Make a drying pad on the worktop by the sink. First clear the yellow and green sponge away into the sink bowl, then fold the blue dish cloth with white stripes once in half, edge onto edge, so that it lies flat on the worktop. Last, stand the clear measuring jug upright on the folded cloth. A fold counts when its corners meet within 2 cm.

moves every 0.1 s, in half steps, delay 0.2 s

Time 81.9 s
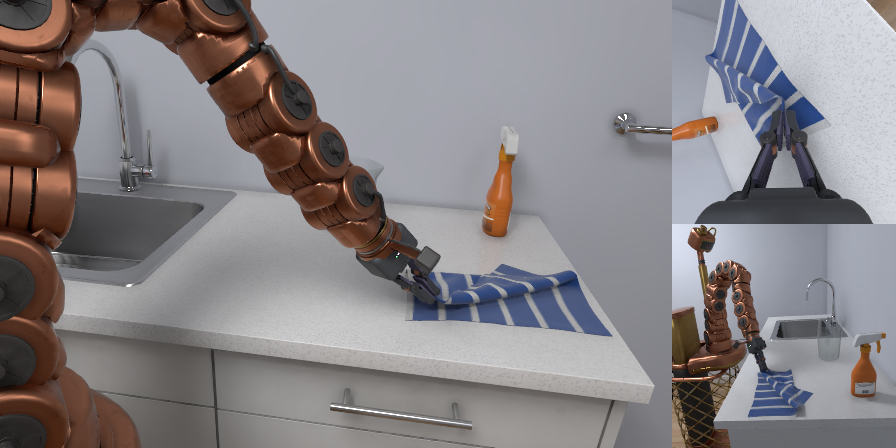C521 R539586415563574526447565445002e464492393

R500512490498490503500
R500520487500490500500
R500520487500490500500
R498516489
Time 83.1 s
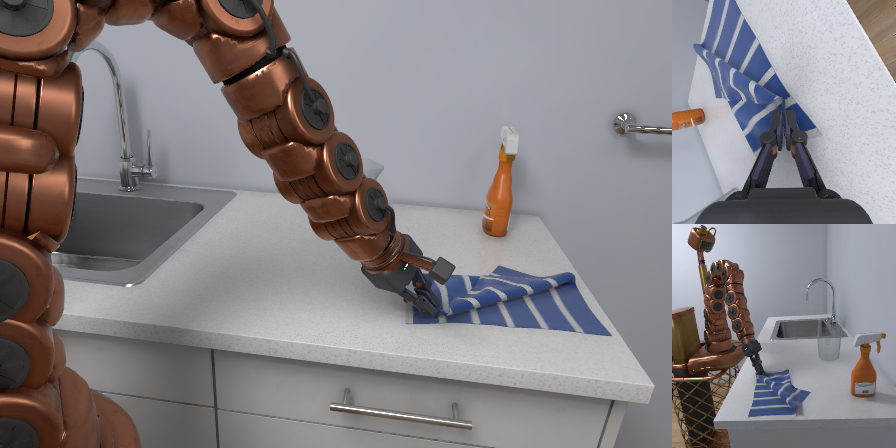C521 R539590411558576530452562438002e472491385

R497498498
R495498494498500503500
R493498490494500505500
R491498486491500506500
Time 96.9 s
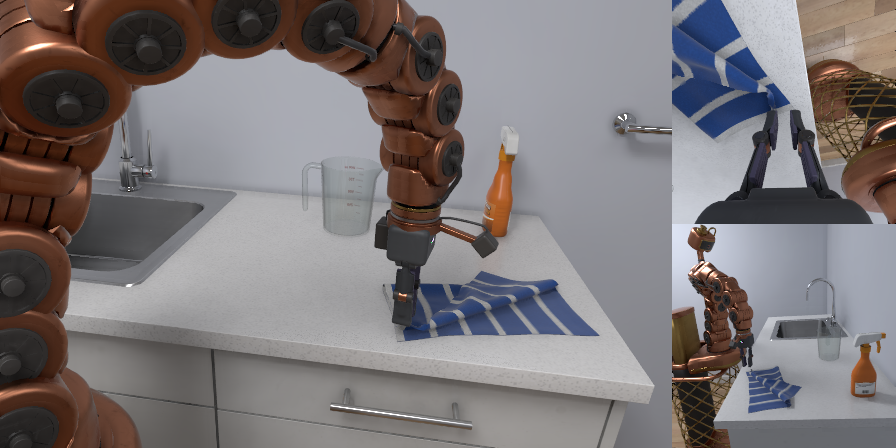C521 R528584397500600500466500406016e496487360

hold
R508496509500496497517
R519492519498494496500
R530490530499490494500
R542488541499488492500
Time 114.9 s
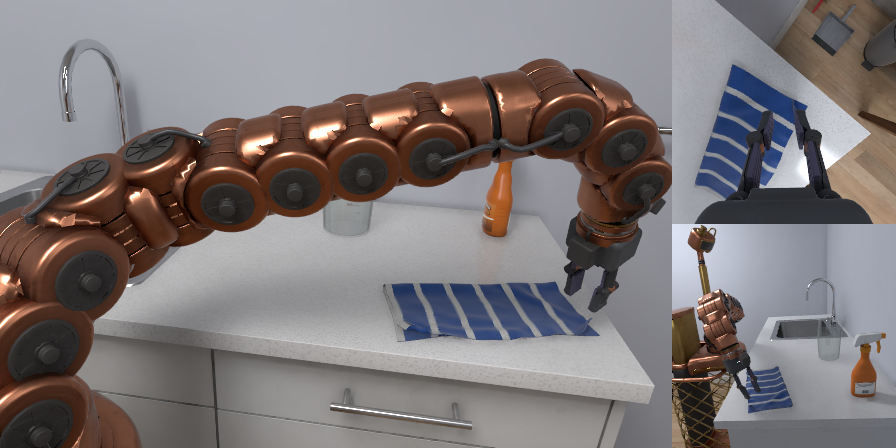C521 R594580408517593532557517420028e525519379

R493512527477484498500e500488540
R497520515484490498500e501494526
R500528510491494498500e501508516
R501528506496498499500e501512508
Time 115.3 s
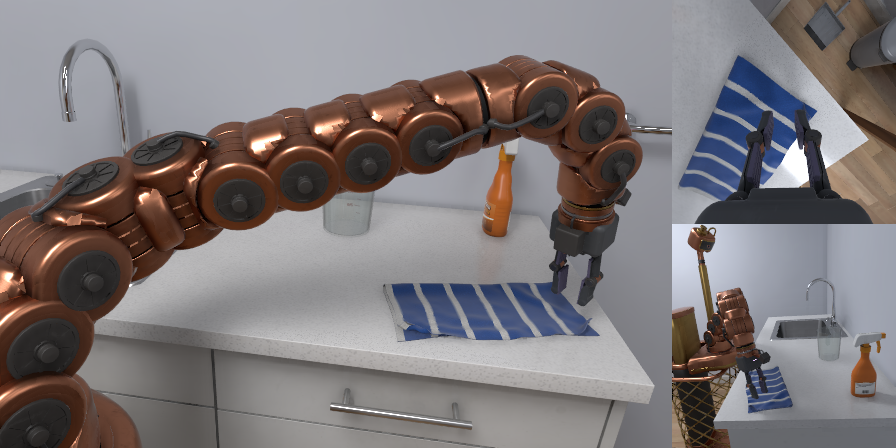C521 R593581413516597519566504425028e525519389

R500522500
R502512497
R505504494
R509502492
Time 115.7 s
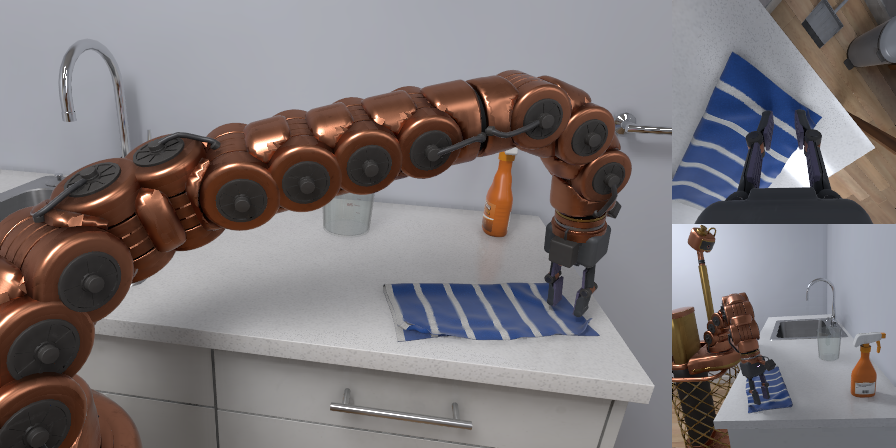C521 R593587414517597515567500426028e525521392

R510502490
R511502488
R510502487
R510502487
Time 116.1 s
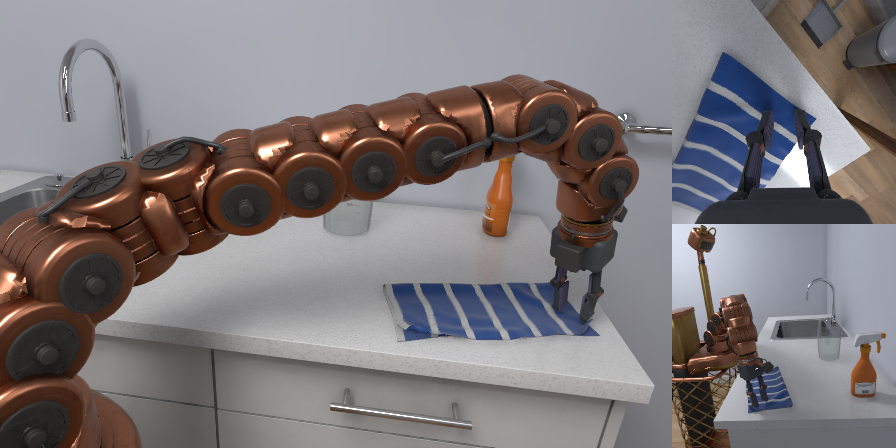C521 R595588412517597515567500426028e527523391

R509504492
R506502495
hold
hold
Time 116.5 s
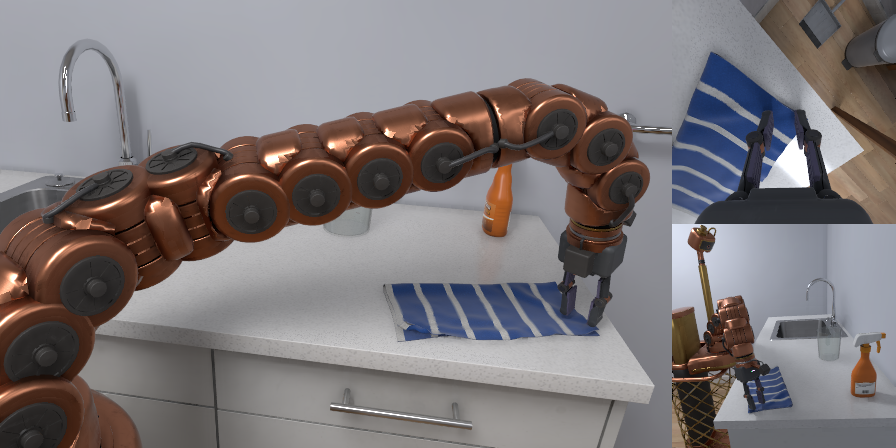C521 R597589410517597515567500426028e529525389

hold
R502504497
R503510492
R503512492
R502510497
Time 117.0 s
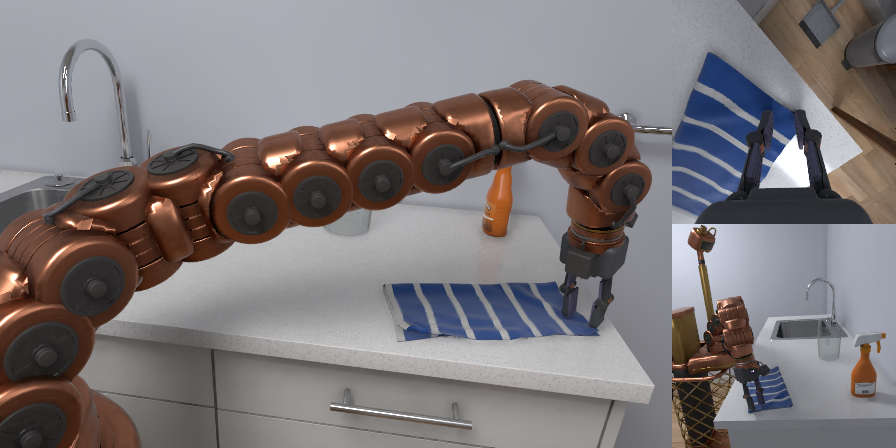C521 R597589410517597515567500426028e529525389

R501508498
hold
hold
R498504499500500500490
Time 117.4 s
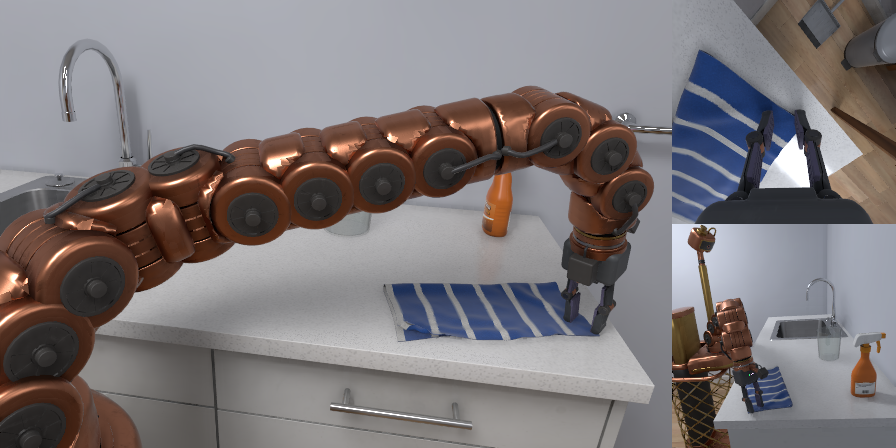C521 R598591409517597515567500426027e529526389

hold
hold
hold
hold
hold
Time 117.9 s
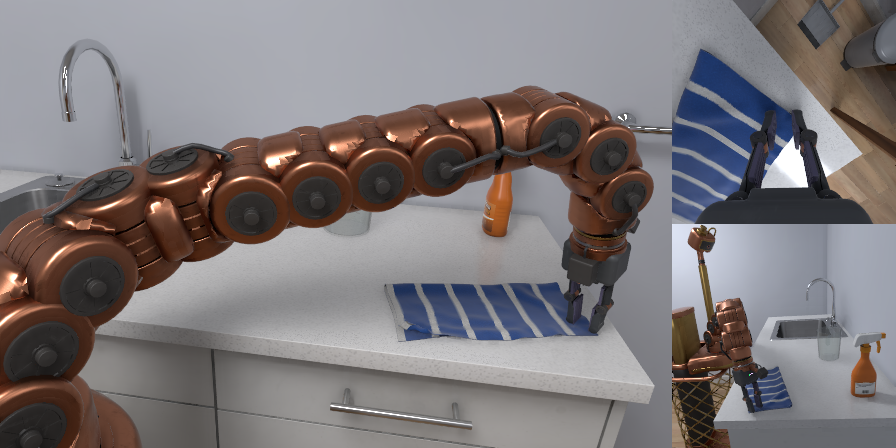C521 R598591409517597515567500426020e529526388

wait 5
R499508502
R498510503
hold
hold
hold
R497510500500500503493
hold
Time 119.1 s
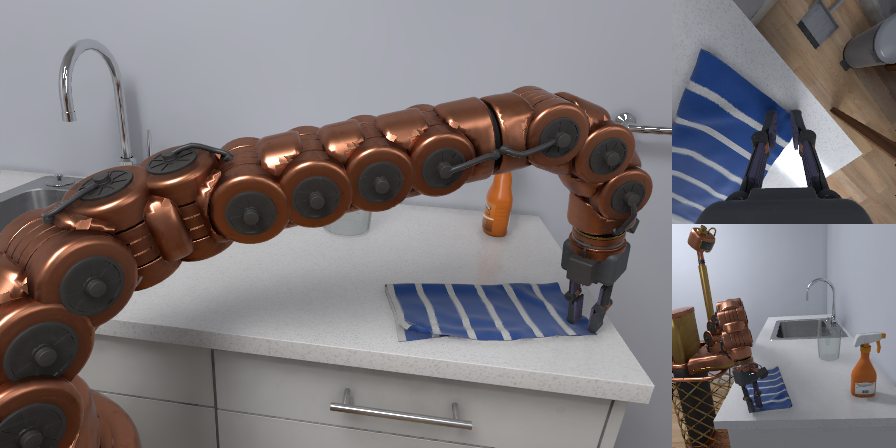C521 R598591409518597515567499426018e529526389

hold
hold
R499510502
hold
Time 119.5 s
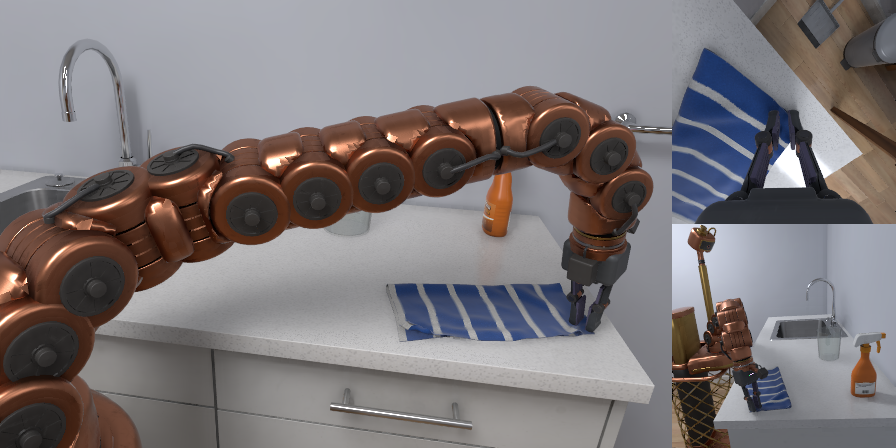C521 R598591409517597515567500426011e529526389

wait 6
R499506502
R499500502
R499492502
R499482502
R498478503
R496478505500500500504
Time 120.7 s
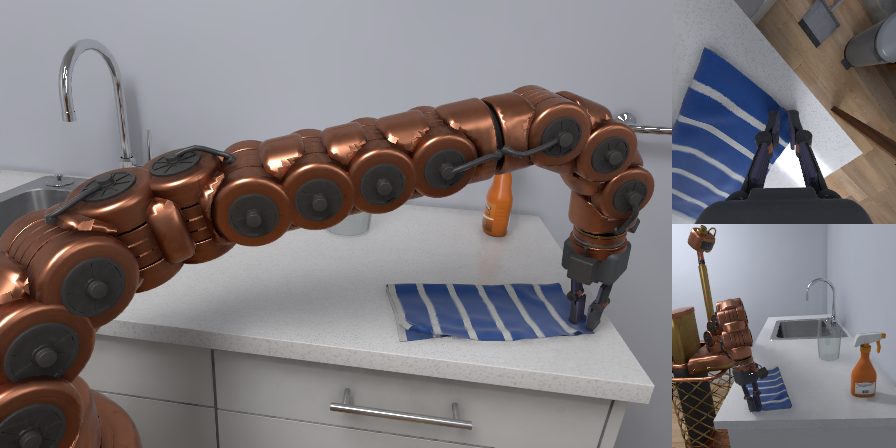C521 R598590409516597515567500426011e530526389

R496478505
R495480504
R495484504500500500497
R498488503
